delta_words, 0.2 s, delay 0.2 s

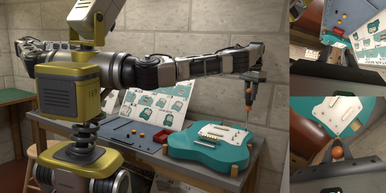R 474 279 1069, 0 100 0, -36 0 93, 29. L -138 238 1172, 67 70 -25, 35 0 94, 46. Base. Camera 503, 0 26 97, 100 -1 0

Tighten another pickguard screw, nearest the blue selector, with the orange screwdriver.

R right 1 down 3 away 1 cw 49 close 29 L right 0 B500500500
